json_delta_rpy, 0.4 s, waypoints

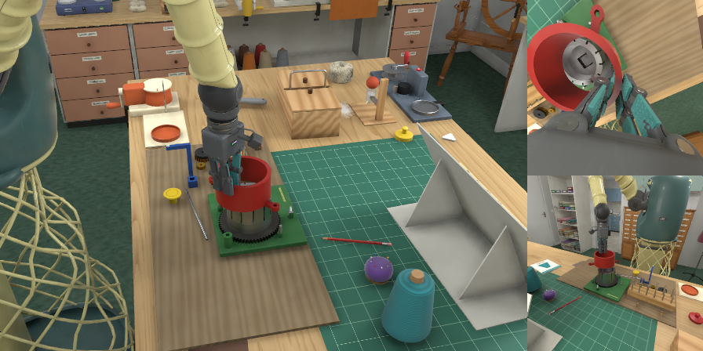R 509 -363 212, 2 1 -100, -85 -53 -3, 14. Base. Camera 219 -1276 919, 31 75 -58, 92 -38 0

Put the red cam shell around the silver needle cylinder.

{"arm": {"position": {"x": 24.7, "y": 20.8, "z": 0.5}, "rotation": {"roll": 0.8, "pitch": -0.9, "yaw": 0.3}, "grip": 0.06}, "base": {"forward": 0.7, "left": 0.0, "turn_left": 0.0}}
